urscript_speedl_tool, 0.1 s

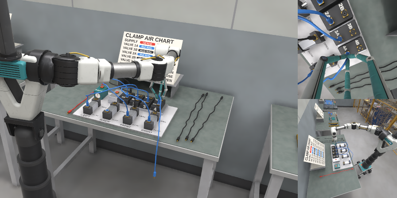R 101 847 1558, 0 100 0, 97 0 23, 3, tips 0 -7 201, 6 2 199, -8 5 201. Base. Camera 1803, 2 48 87, 100 -5 0

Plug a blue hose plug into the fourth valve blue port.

speedl(in_tool([0.000, 0.000, 0.000, 0.00, 0.00, 0.00]), a=5)
rq_move(255)
set_thumb([0.000, 0.000, 0.000])
set_index([0.000, 0.000, 0.000])
set_middle([0.000, 0.000, 0.000])
set_base([0.000, 0.000, 0.00])
